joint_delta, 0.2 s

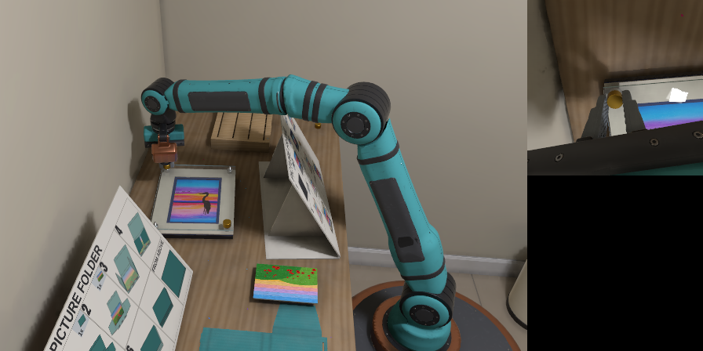R joints -28 23 81 0 76 -121, 782 387 54, 0 0 -100, -52 -86 0, 21. Base. Camera -342 1015 1001, 59 -53 -61, -65 -76 4

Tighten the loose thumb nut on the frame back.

R500500500500499795491 B500500500
